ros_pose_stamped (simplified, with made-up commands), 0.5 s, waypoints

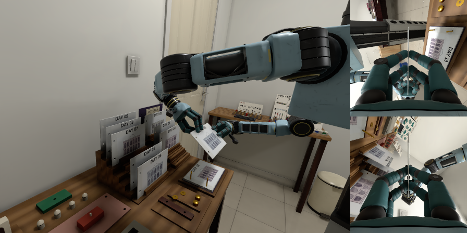R 374 116 185, -28 95 10, -53 -24 81, 0, tips 18 -5 130, 19 6 130, -19 5 130, -19 -6 130. L 369 232 215, -74 -35 -57, 52 24 -82, 0, tips 18 6 130, 19 -7 131, -19 -8 131, -19 6 130. Base. Camera -101 684 454, 78 -56 -28, -56 -83 8
right_pose: {position: {x: 0.3741, y: 0.1159, z: 0.1852}, orientation: {x: -0.293, y: 0.603, z: 0.732, w: 0.122}}
right_gripper: {position: 0.0000}
right_thumb: {thumb_x: 0.0183, thumb_y: -0.0054, thumb_z: 0.1297}
right_index: {index_x: 0.0186, index_y: 0.0056, index_z: 0.1303}
right_middle: {middle_x: -0.0186, middle_y: 0.0053, middle_z: 0.1300}
right_ring: {ring_x: -0.0186, ring_y: -0.0057, ring_z: 0.1302}
left_pose: {position: {x: 0.3691, y: 0.2316, z: 0.2153}, orientation: {x: -0.475, y: -0.748, z: 0.391, w: 0.248}}
left_gripper: {position: 0.0000}
left_thumb: {thumb_x: 0.0181, thumb_y: 0.0059, thumb_z: 0.1302}
left_index: {index_x: 0.0186, index_y: -0.0075, index_z: 0.1309}
left_middle: {middle_x: -0.0186, middle_y: -0.0077, middle_z: 0.1307}
left_ring: {ring_x: -0.0186, ring_y: 0.0060, ring_z: 0.1303}
base: {forward: 0.0000, left: 0.0000, turn_left: 0.000}

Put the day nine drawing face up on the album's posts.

right_pose: {position: {x: 0.3759, y: 0.1110, z: 0.1677}, orientation: {x: -0.265, y: 0.635, z: 0.721, w: 0.087}}
right_thumb: {thumb_x: 0.0184, thumb_y: 0.0226, thumb_z: 0.1097}
right_index: {index_x: 0.0186, index_y: -0.0340, index_z: 0.0936}
right_middle: {middle_x: -0.0186, middle_y: -0.0336, middle_z: 0.0941}
right_ring: {ring_x: -0.0186, ring_y: 0.0337, ring_z: 0.0936}
left_pose: {position: {x: 0.3859, y: 0.2418, z: 0.2315}, orientation: {x: -0.503, y: -0.791, z: 0.294, w: 0.185}}
left_gripper: {position: 0.0229}
left_thumb: {thumb_x: 0.0181, thumb_y: 0.0191, thumb_z: 0.1313}
left_index: {index_x: 0.0186, index_y: -0.0198, index_z: 0.1311}
left_middle: {middle_x: -0.0186, middle_y: -0.0186, middle_z: 0.1307}
left_ring: {ring_x: -0.0186, ring_y: 0.0192, ring_z: 0.1305}
